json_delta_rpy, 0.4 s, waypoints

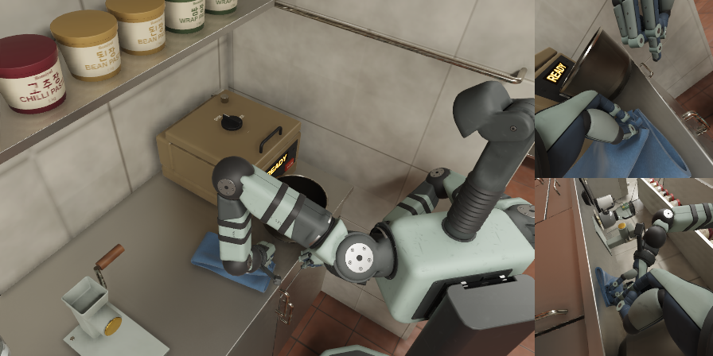R 248 238 55, 28 48 -83, -6 87 49, 0, tips 18 37 68, 14 40 105, 5 37 63, -8 34 56. L 286 339 28, 6 -4 -100, -82 57 -8, 0, tips 14 -29 105, 16 -45 106, 5 -38 53, -8 -36 47. Camera -389 519 1086, 69 -17 -71, -19 -98 5

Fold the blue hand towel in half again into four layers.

{"right": {"position": {"x": 0.1, "y": 0.0, "z": 0.0}, "rotation": {"roll": 0.0, "pitch": -0.1, "yaw": 0.8}, "thumb": {"thumb_x": 0.9, "thumb_y": 1.0, "thumb_z": 1.0}, "index": {"index_x": 0.0, "index_y": -0.8, "index_z": -0.2}, "middle": {"middle_x": -0.1, "middle_y": -0.5, "middle_z": 0.5}, "ring": {"ring_x": 0.3, "ring_y": -0.3, "ring_z": 0.6}}, "left": {"position": {"x": 3.1, "y": 4.5, "z": 12.9}, "rotation": {"roll": 0.3, "pitch": 0.4, "yaw": 0.2}, "thumb": {"thumb_x": 0.3, "thumb_y": -18.0, "thumb_z": -6.6}, "index": {"index_x": 1.1, "index_y": 18.2, "index_z": -8.0}, "middle": {"middle_x": 0.0, "middle_y": 1.0, "middle_z": 0.9}, "ring": {"ring_x": 0.0, "ring_y": 0.0, "ring_z": -0.1}}}
